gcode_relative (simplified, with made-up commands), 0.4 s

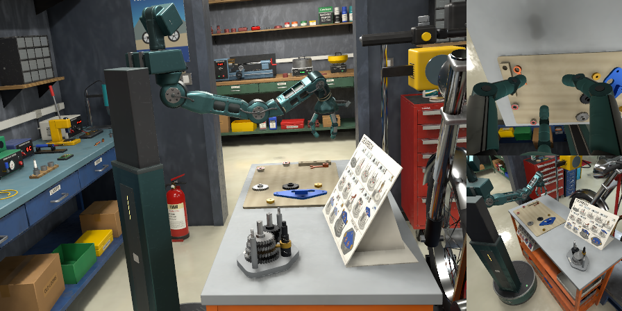R 620 -310 181, 0 0 -100, -98 -22 0, 70, tips 0 -43 152, 37 22 152, -38 22 153. Base. Camera -925 -1747 633, 57 79 -24, 79 -60 -9

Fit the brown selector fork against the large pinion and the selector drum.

G91 G1 X-0.9 Y-2.0 Z0.0
M100 (base) 13.5 0.3 2.8
